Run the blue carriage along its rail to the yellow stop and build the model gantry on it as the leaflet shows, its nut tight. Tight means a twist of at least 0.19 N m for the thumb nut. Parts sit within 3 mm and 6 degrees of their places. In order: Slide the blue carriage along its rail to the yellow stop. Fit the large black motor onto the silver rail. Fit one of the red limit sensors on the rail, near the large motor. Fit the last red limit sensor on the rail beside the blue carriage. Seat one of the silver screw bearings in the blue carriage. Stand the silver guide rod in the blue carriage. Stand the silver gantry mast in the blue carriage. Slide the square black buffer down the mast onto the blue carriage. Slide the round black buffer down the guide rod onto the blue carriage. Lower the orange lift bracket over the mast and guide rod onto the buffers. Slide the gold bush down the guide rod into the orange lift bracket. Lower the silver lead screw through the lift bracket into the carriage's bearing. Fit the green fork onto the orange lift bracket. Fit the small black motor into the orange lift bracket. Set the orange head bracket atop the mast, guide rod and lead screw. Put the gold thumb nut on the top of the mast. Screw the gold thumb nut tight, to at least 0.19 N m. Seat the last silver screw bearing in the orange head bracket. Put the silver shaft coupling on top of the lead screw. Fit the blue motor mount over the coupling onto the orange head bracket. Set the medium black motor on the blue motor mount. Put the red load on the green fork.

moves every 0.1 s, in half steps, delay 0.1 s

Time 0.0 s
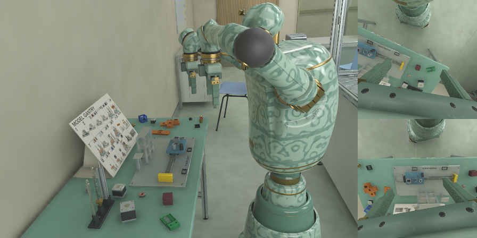C523 R506601571500600501507501400110e521560640 L520589497501600500507500400110e540535427

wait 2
L496500502502498502500
L491502507506496503500
L483504509508496503500
R502498500 L477504512512494505500e498510494
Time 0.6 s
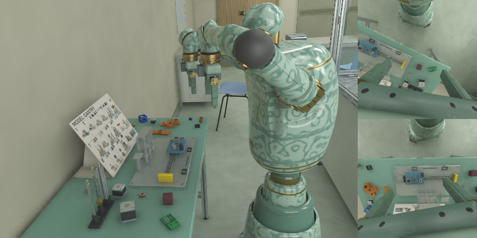C523 R506601571500600501507501400110e521560640 L518589498499600503509503400110e539536426

L469504517517492509500e501510490
L461504519519490510500e499514488
L452504522523488512500e497520484
L442502523527488516500e497524484
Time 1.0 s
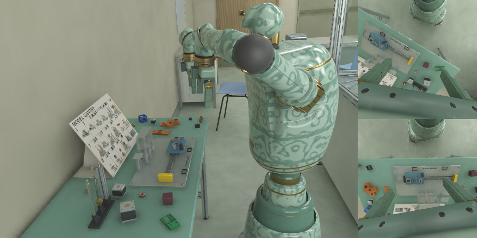C523 R506601571500600501507501400110e521560640 L511591502493599516515517403110e539538425

L434500524530488520500e497526482
L428496522532486521500e498528480
L419492519534486525500e498532480
L411488515535488529500e498536478
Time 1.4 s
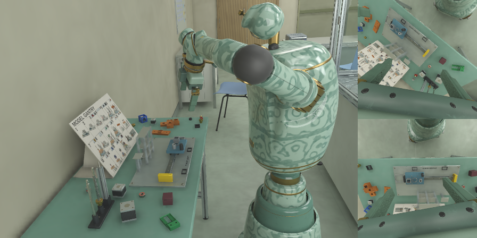C523 R506601571500600501507501400110e521560640 L495591507477591535521540411110e538544421

L406482510535488531500e498536480
L406478504537490535500e504540474
L405472496537492539500e504542476
L410468485534494543500e508540475
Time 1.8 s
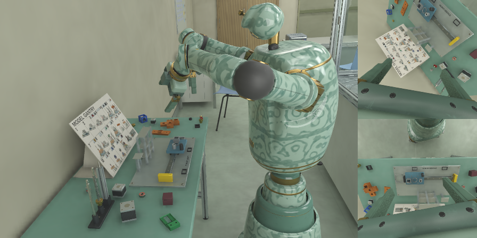C523 R506601571500600501507501400110e521560640 L477588508456573552516563424110e537552416

L418466479532498548500e510542475
L429468472528500548500e512546473
L441468465524504550500e514544473
L457472461520508552500e520546474
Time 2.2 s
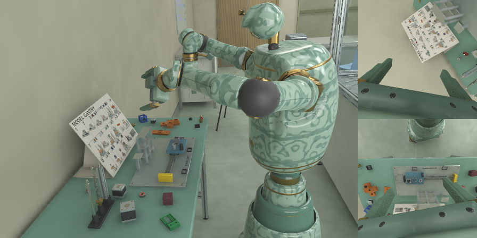C523 R506601571500600501507501400110e521560640 L457581503434537565490581443110e539561411

L477480462514512553500e518546476
L497486468507518556500
L516486479497526558500e517534485
L536478497487530563500e511518491
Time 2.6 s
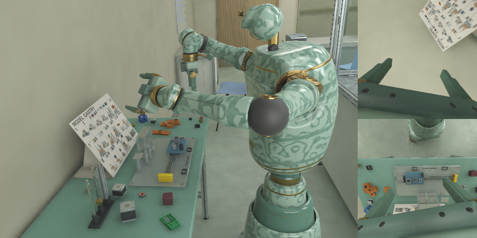C523 R506601571500600501507501400110e521560640 L453577496434504575451573453110e543570406

L554478518476534568500e506508496
L561480529466538573500e500498500
L567490533460540572500e496488504
L571506530458542570500e496486504
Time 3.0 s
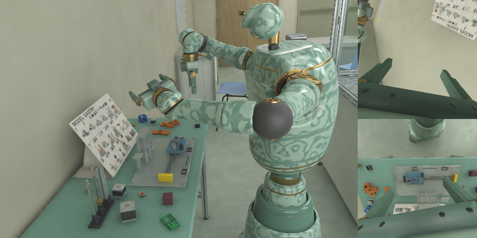C523 R506601571501600501507501400110e521560640 L464573499458494591412526461110e545572405

L572526522455544568500e493488507
L565542511453542562500e495484506
L556554497450542556500e495486506
L549564484448542550500e495486506
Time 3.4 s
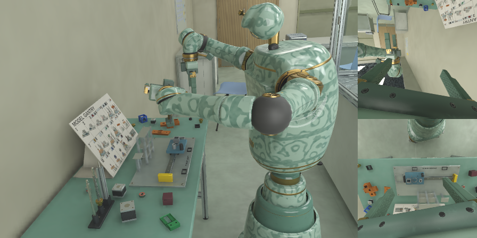C523 R506601571500600501507501400110e521560640 L479580503489514598405471493110e544569405

L540570471445540545500e497484506
Re500500500 L529570459445536541500e497484506
L518568448447534537500e494484504
L509562439446532531500e495484506
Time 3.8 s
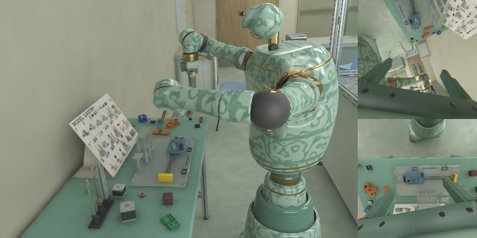C523 R506601571500600501507501400110e521560640 L487595496505551586423448536110e544566406

L502554432448528526500e495484506
L496548428450524522500e498486504
L492538424449520518500e497484506
L488528425453516516500e498488504
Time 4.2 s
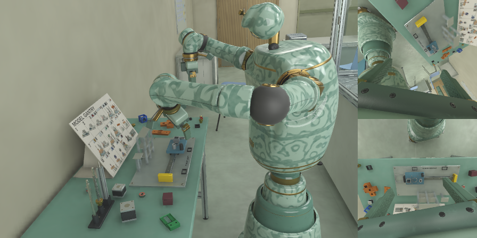C523 R506601571500600501507501400110e521560640 L487606482509577563441453566110e544564407

L486520429457514514500e495490506
L486514431459512511500e495490506
L489506437463508509500e498490504
L489500441466506507500e498490504
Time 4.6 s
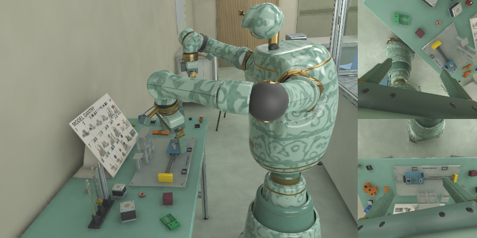C523 R506601571500600501507501400110e521560640 L484612464505595530454476585110e543562408

L488498447470504506500e498490504
L488494455474502506500e498490504
L493492462478502504500e496494504
L496494470482502503500e500494502
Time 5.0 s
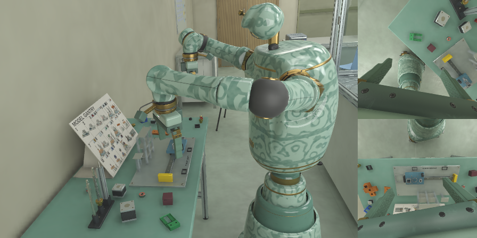C523 R506601571500600501507501400110e521560640 L482611453502600510457492590110e543560408

L496496476486500503500e502496500
L497496484490500503500e496500502
L499496490e496500502
L500498496498500500500
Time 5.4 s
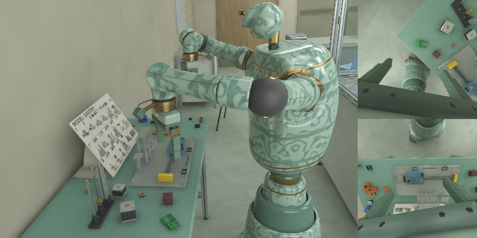C523 R506601571500600501507501400110e521560640 L481611448500600501457500590110e543560409

hold
hold
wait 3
R500502500 L502498500
R500510500e498506500 L502496500e500502500
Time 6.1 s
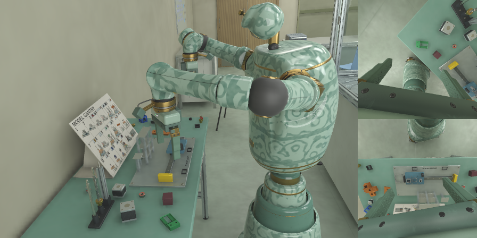C523 R506601571500600501507501400110e521560640 L481611448500600500457500590110e543559409

R500516500e498512500 Le498508500
R500522500e496520500 Le500514498
R500526500e494526500 Le498516498
R500530500e492528503 Le498516500
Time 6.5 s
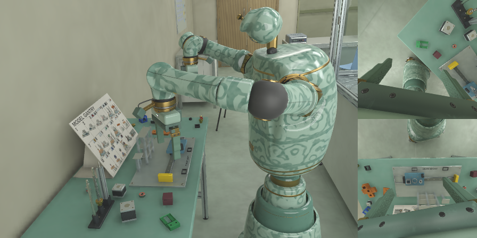C523 R506606571501600501507501400110e521563641 L481610448500600500457500590110e543561409

R502536500e490534503 Le496520500
R502540500e488540501 Le496524500
R500538500e488540501 Le496522500
R500538500e488542501 Le494524500
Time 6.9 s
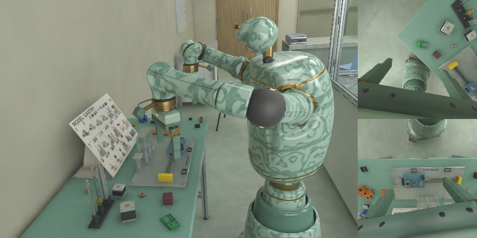C523 R506614571500600501507501400110e519570641 L481610448500600500457500590110e542566408

R502536500e488540501 L504498502e494522500
R502534500e488536501 L502500502e494520500
R502530500e490532501 Le496520500
R502526502e492528501 L500502500e496516502
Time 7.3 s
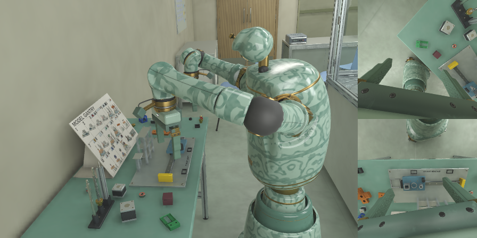C523 R506622571500600501507501400110e516579641 L481610448500600500457500590110e541571408

R502520502e492522501 Le494512502
R502512500e494514500 L502500500
R504506500
hold
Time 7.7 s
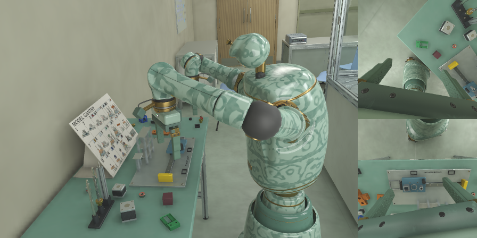C523 R506626571500600501507501400110e514584642 L481610448500600500457500590110e540574408

L500500500
hold
hold
B500500499
B501503489
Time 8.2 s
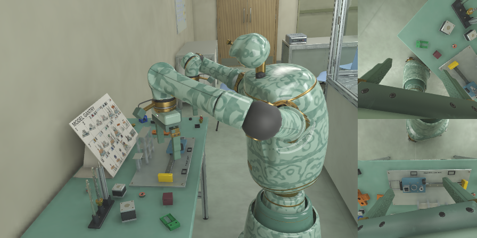C523 R506626571500600501507501400110e514584642 L481610448500600500457500590110e540574409

B502509472
B503514457
B504516448
B504516447
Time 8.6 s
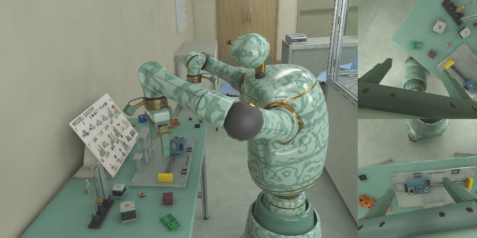C523 R509626575501600501497501400110e523584644 L473611455500600500466500594110e530574410

B504514454
B503509469
B501504486
hold
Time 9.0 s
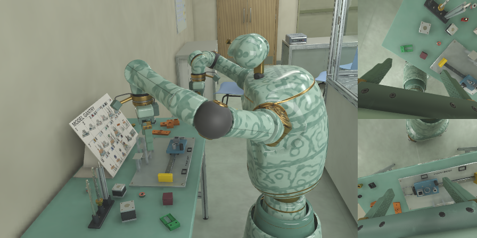C523 R514626581501600500486501401110e537584648 L463611466500600500477500597110e513574415

R502498500
hold
hold
hold
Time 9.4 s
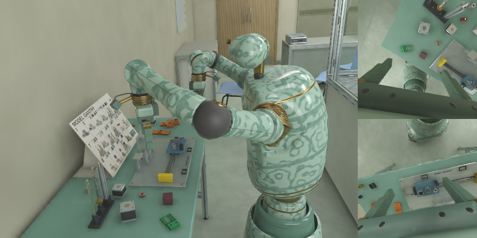C523 R514626581501600501485501401110e538584648 L463611466500600500478500597110e512574415

R500500500500500500460 L500498500
R492510495500500500460 L486494499
R479524488500500500460 L470490498
R462544479500500500471 L454492498
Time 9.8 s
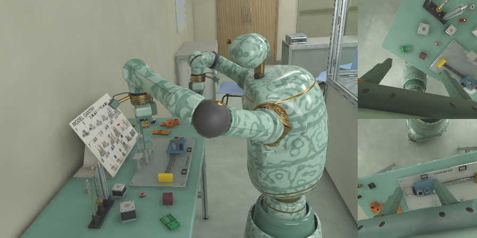C523 R513628580501600501486501401070e537584648 L461610466500600500478500597110e512573416

R450562472 L446498496
R443572469500500502500 L458504497
R441578467 L476506500
R443578467 L490504499
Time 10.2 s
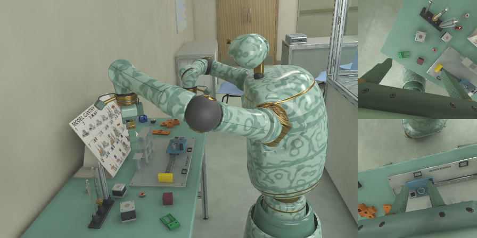C523 R501642574501600501485501401041e528590642 L451610465500600500478500597110e508572421

R447576468
R454568474
R464554481
R477536488
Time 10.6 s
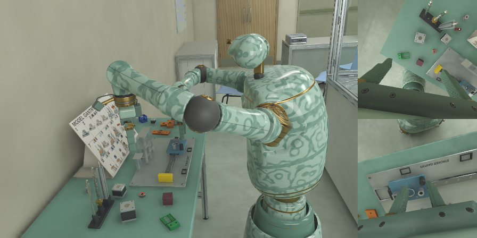C523 R490658567501600501486501401041e519599634 L450610465500600500478500597110e507572422

R489518493
R496506498500498502500
hold
R500500500500500502500
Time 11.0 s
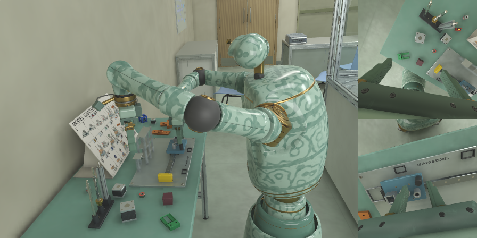C523 R488662566500600501486501401041e517602632 L450610465500600500478500597110e507572422

hold
R502498500
R502498500
hold
R502498500 L502498502
hold
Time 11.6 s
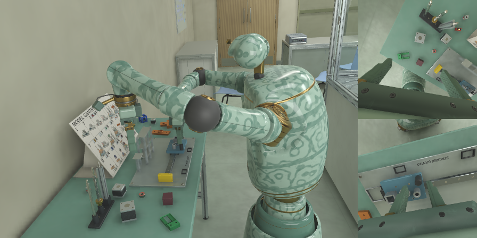C523 R488662566500600501486501401041e517602632 L450610465500600500478500597110e507572422

hold
L502498500
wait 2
R502508500
R504520498
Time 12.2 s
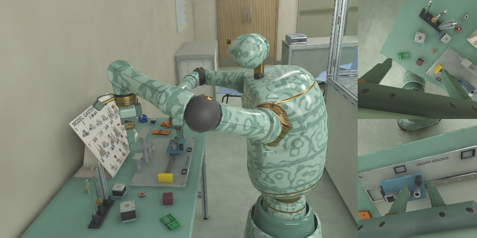C523 R488662566500600501486501401041e517601632 L451610466500600500478500597110e507572422

R504530498
R502534498498500500500
R500526498
R502516500
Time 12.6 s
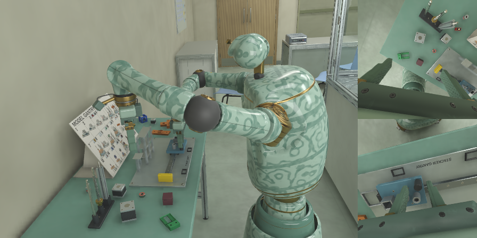C523 R489668565500600500486500401041e517605632 L451610466500600500478500597110e507572422

hold
hold
R500498500500500500475
hold
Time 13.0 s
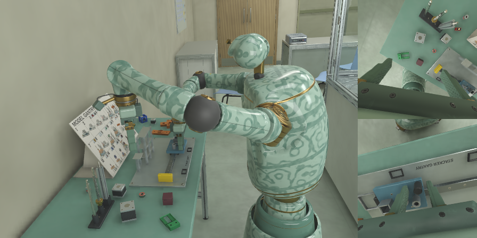C523 R489670565500600500486500401041e517606632 L451610466500600500478500597110e507572422

hold
hold
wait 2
R499498492 L500514500499500506462
R498498478 L498534500497500512500
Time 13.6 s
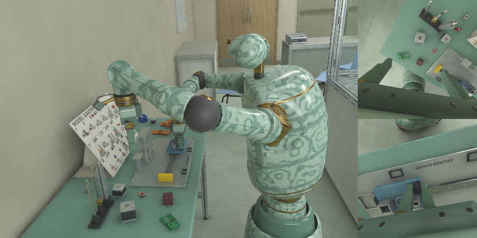C523 R489670565500600500486500401018e517606632 L451610465500600500478500597110e507572422

R494498454 L494560499496500520500
R493498436 L492582495494500527500
R490498427e467512441 L490594495495500531500
R490498423 L490598497495500531500
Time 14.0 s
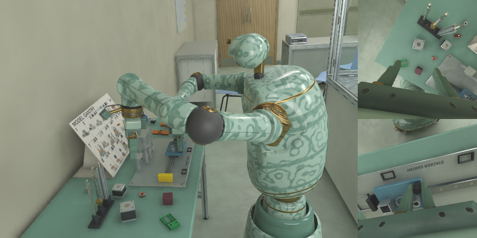C523 R487670558500600500486500401018e513607625 L449623466486599496478501597072e508580416

R490498423 L492598499495500531500
R490498423 L492598499495500531500
R490498423 L492596499495500531500
R490498423 L492590499496500528500
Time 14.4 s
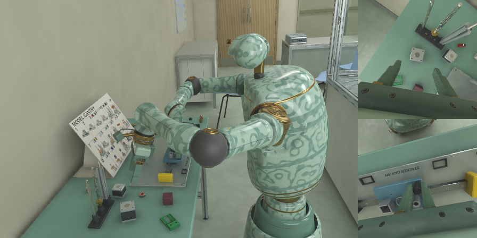C523 R485670542500600501486501401018e506608611 L447645465463593491477500597072e510592410

R490498423 L494578499496500524500
R490498425 L496562498496500520500
R493498434 L498540498497500512500
R493498444 L498522498499500506500e498504500
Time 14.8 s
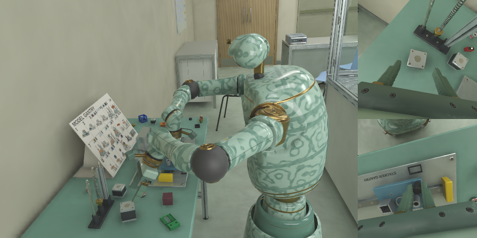C523 R483670526500600501486501401018e503608596 L446663465447584488477500597072e510601409

R497498458 L500508498
R498498470
R498498476
R498500480
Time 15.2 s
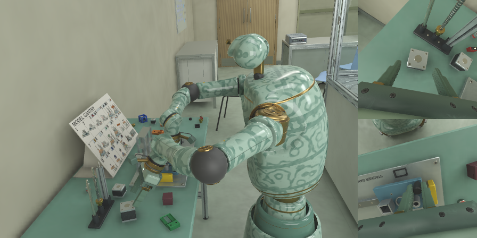C523 R482670518500600501486501401018e502608587 L445666465445582487477500597072e509602409

R499500484
R501500488
hold
R501500492
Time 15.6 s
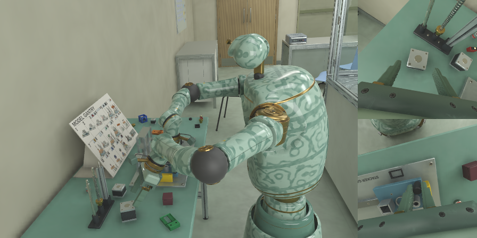C523 R482670516500600500486500401018e502608585 L445665465445582487477500597072e509602409

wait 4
L500502496
hold
hold
hold
R501500492498500500509
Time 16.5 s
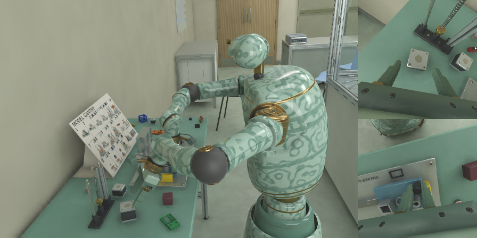C523 R482670516500600501486501401018e502608585 L445666465445582487477500597072e509602409

hold
R500500496500500500500
R500498500
R500496500 L498502500
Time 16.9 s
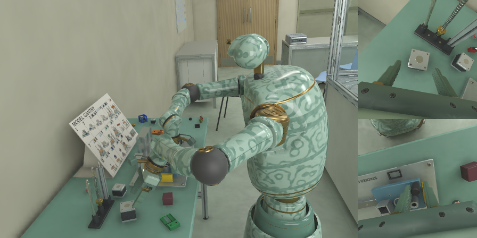C523 R482670514500600500486500401027e502608584 L445666464445582487477500597072e509602409

R502492500 L494508499
R502484500e500498502 L486520497
R500476500 L478532496
R500474500 L473538494
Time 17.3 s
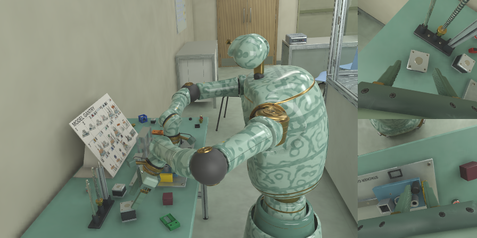C523 R482668514500600500486500401027e502608584 L443668464445582487477500597072e509603410

R502472500 L475536494
R502476500 L484524495500500502500
R502482500 L492512499
R502490500 L498506500
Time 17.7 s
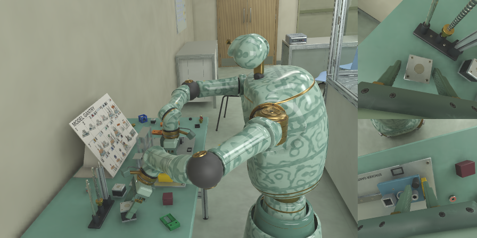C523 R481663515500600500486500401027e502604584 L438676463444582487477500597072e507607412

L500502500
hold
L500498500500500500468
hold
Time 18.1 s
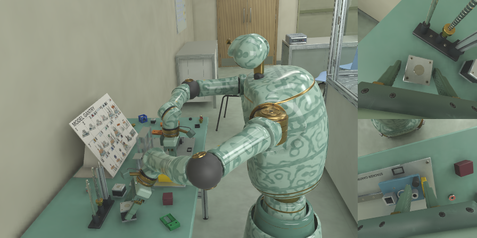C523 R482662514500600500486500401027e502604584 L438677463444582487477500597072e506607412

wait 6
L502498502
hold
hold
R505496516500508500513 L502490504500502500500
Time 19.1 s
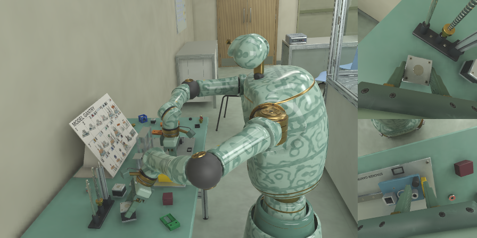C523 R482662514500600500486500401027e502604584 L438677463444582487477500597050e506607412

R509492537500518502500 L505482510500504500500
R515488565500530504500 L509470531500512502500
R519486589500544504500e509504590 L517464557500520502500
R523488604500552502500e518508599 L525460584500530500500
